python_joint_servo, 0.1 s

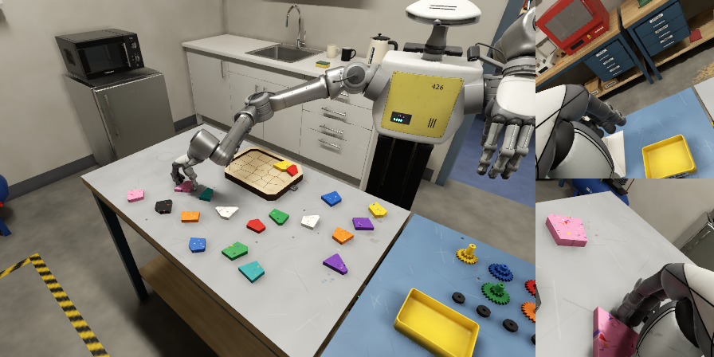R joints 29 68 -32 78 37 -96 108, 572 -721 870, 0 -2 -100, -16 -99 2, 60, tips 12 13 134, 26 89 135, 6 89 135, -11 43 71. L joints 102 61 -67 119 80 -90 80, 616 117 1239, 0 0 -100, -100 0 0, 104, tips 9 10 133, 25 -112 135, 7 -113 135, -11 -113 131. Torso joints 705. Base. Camera 1261 -58 1543, -74 -34 -58, -42 91 0
right.servo_j([0.513, 1.184, -0.557, 1.363, 0.649, -1.674, 1.878])
right.gripper.move(0.060)
right.move_thumb(0.012, 0.013, 0.134)
right.move_index(0.026, 0.089, 0.135)
right.move_middle(0.006, 0.089, 0.135)
right.move_ring(-0.011, 0.043, 0.071)
left.servo_j([1.780, 1.068, -1.165, 2.072, 1.399, -1.565, 1.403])
left.gripper.move(0.104)
left.move_thumb(0.009, 0.010, 0.133)
left.move_index(0.025, -0.112, 0.135)
left.move_middle(0.007, -0.113, 0.135)
left.move_ring(-0.011, -0.113, 0.131)
torso.move(0.705)
base.move(0.000, 0.000, 0.000)

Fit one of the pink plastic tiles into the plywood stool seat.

right.servo_j([0.513, 1.184, -0.557, 1.363, 0.648, -1.672, 1.879])
right.gripper.move(0.058)
right.move_thumb(0.012, 0.016, 0.134)
right.move_index(0.026, 0.087, 0.135)
right.move_middle(0.006, 0.088, 0.135)
